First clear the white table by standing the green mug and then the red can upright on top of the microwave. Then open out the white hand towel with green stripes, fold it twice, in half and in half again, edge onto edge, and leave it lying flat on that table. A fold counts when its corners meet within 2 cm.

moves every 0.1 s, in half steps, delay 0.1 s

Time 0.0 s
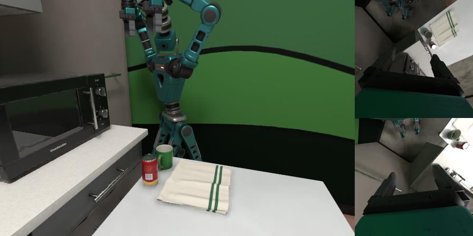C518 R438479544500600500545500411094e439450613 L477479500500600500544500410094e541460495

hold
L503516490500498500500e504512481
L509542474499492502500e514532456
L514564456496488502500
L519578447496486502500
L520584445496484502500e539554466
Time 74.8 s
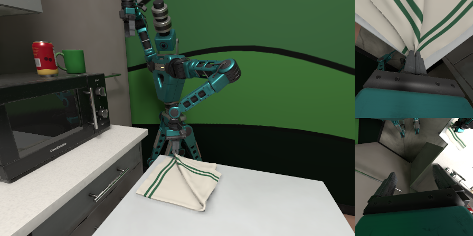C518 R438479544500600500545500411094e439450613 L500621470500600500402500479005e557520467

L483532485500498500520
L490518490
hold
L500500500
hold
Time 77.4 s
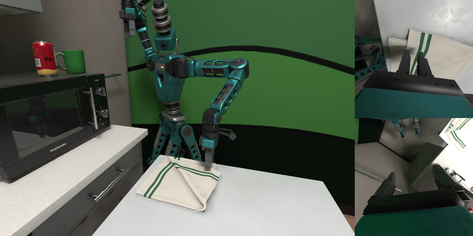C518 R438479544500600500545500411094e439450614 L538618442499600500461500408022e576519488

hold
L500516503500502500500
L500532507500506500500
L499536504
L499534502
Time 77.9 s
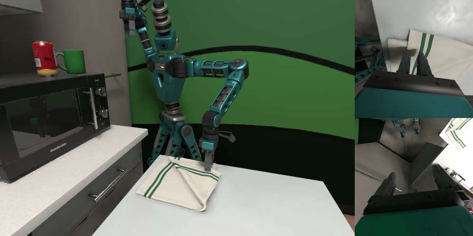C518 R438479544500600500545500411094e439450614 L538623443500600500458500409022e574521485

L499530502
L500524500
L500514500
hold
hold
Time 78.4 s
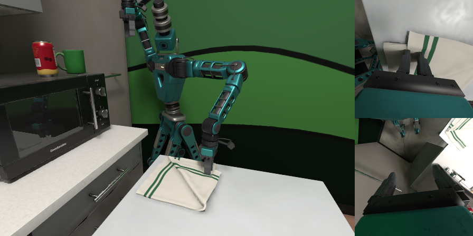C518 R438479544500600500545500411094e439450614 L538629443500600500458500409021e572522483

hold
L500504500
L500506500
hold
L500504500
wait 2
L500504500500500500490
Le500506500
hold
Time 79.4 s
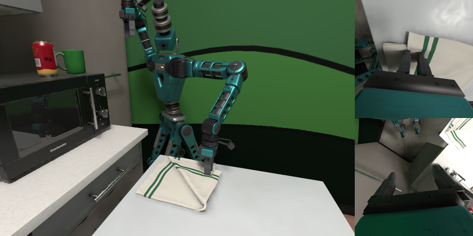C518 R438479545500600500545500411094e439450614 L538629443500600500458500409021e572522482

hold
hold
hold
L502504501501500498494
L502504501501500498494
hold
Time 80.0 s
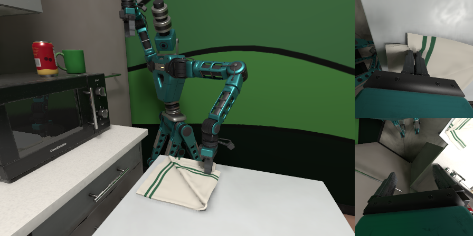C518 R438479544500600500545500411094e439450613 L538629443500600500458500409006e572522482

L502504501500500500500
hold
L502504501500500500490
hold
hold
L498486499
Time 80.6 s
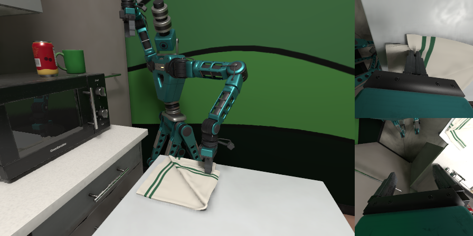C518 R438479544500600500545500411094e439450613 L538629443500600500458500409004e572522482

L494458498
L491440496e515484523
L491440496e515486523
L494458498e508490513
L498482499e502494504
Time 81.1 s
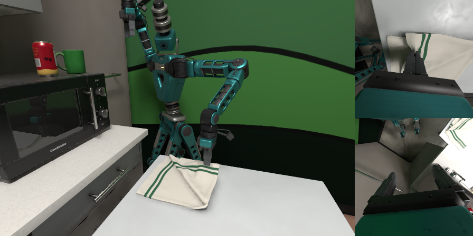C518 R438479544500600500545500411094e439450614 L536616442500600500458500409004e576519487

Le502502504
hold
hold
hold
hold
L484494495500514500500
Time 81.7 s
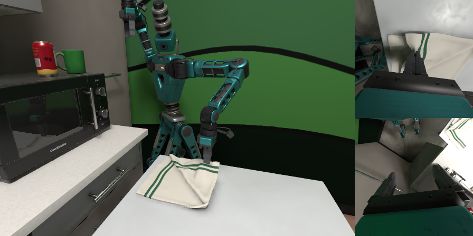C518 R438479544500600500545500411094e439451613 L536616442500600500458500409004e576519488

L468486489500528500500
L461482486500534500500
L457480484502536501500
L453478483502536501500
L448478480500534500500
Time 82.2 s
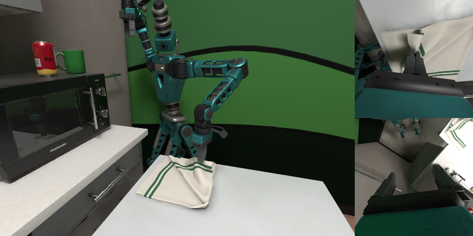C518 R438479544500600500545500411094e439451613 L528612439500600500438500422004e573519483

L444478479500536500500
L442482478500536500500e473514466
L439486478500534500500
L438490477499534502500
L438498477498536499500
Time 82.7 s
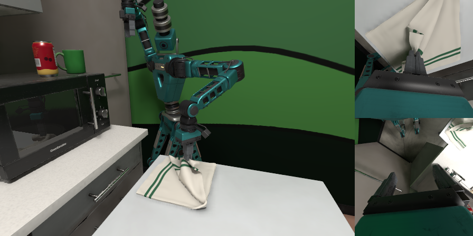C518 R438479544500600500545500411094e439450614 L512607433500600501415500447004e565520474

L436502476498536499500
L436506476499534502500
L439510478499534502500
L442516478500536500500
L444520479500536500500
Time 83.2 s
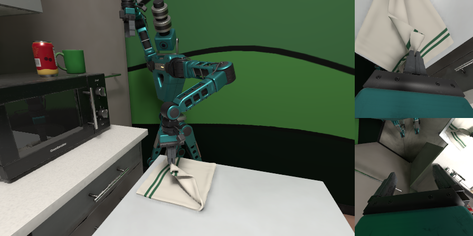C518 R438479544500600500545500411094e439450614 L495608427500600500403500477004e551522463

L448526483500534500500
L453528483500534500500
L457532484499536502500
L463536486499534502500
L469540488500530500500
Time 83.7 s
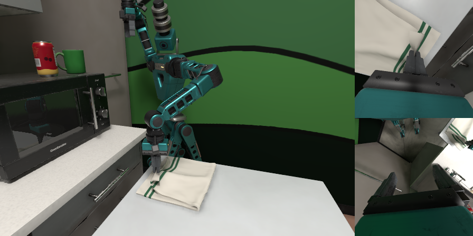C518 R438479544500600500545500411094e439450614 L481615422500600500401500511004e536525456

L475544490498526499500
L481546492497520500500
L486540495499514502520
L494524498500508500500
hold
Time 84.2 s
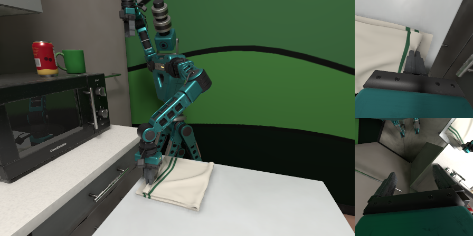C518 R438479544500600500545500411094e439450614 L475627420500600500406500533004e524529453

hold
hold
hold
hold
hold
L480498508507500517500
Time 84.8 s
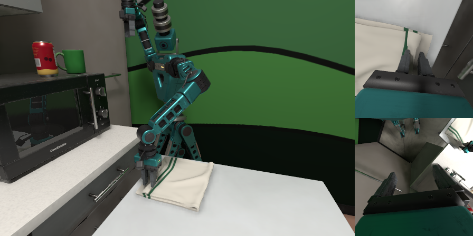C518 R438479544500600500545500411094e439450614 L475628420500600500406500534024e524530453

L461494514513500534500
L465478511511500535500
L477458508508500530514
L500440510504504518500
L521432515501510506500
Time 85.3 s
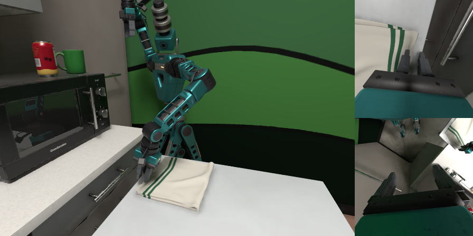C518 R438479544500600500545500411094e439450614 L468619423474596508410473534025e533527455

L528450525497532500500
L529478535492556497500
L527494544490566497500
L529502548491566499500
L530502551492566497500
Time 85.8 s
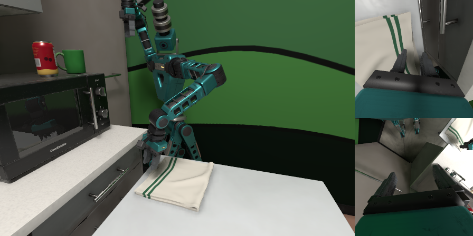C518 R438479544500600500545500411094e439450614 L475612431480597512432477570038e541524458

L529502553490566497500
L529504553490566497500e525498513
L530504551490564497500e525498513
L530502551490564497500e525498513
Re499496502 L530502551492566497500e522496514
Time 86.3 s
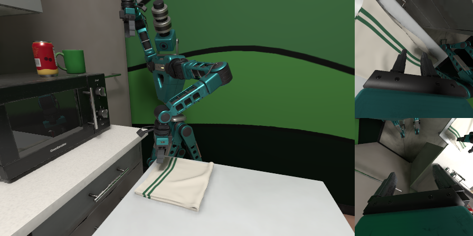C518 R438479544500600500545500411094e439451613 L483613445490599511486488598038e548522461

L530502551492566497500
L528502550490564497500
L530504551490564497500
L528502547491566499500
L526506543491564499500
